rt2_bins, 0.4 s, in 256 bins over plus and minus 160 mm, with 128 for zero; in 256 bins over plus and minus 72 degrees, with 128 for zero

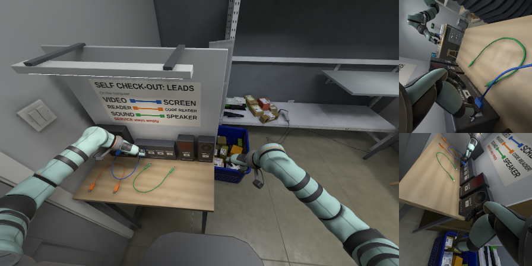R 408 -122 129, 12 -8 -99, 56 83 0, 15, tips 15 20 90, 14 58 92, 5 36 62. L 475 337 91, 38 -3 -92, 10 100 1, 15, tips 17 -20 91, 15 -58 92, 6 -37 54. Base. Camera 87 7 655, 70 5 -71, 7 -100 0

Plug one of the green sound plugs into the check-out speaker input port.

0 128 128 128 128 128 128 209 128 128 128 128 128 128 128 128 128 110 53 137 128 136 103 214 127 128 128 128 128 128 128 128 131 128 128 128
